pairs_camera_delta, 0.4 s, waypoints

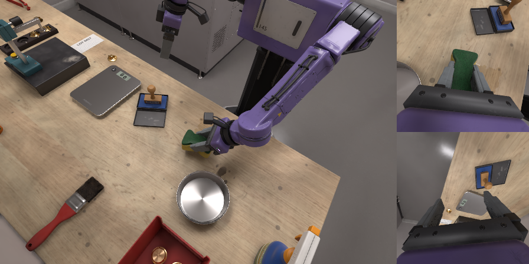R -105 -289 714, -31 50 81, -3 84 -54, 94. L 0 29 682, -66 19 73, 36 -77 52, 40. Camera 647, 7 -54 -84

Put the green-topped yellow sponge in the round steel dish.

R: position x=+0 y=+0 z=+0 | L: position x=+4 y=+12 z=-48 rotation rx=+0.8 ry=-5.7 rz=-9.1 grip=-2
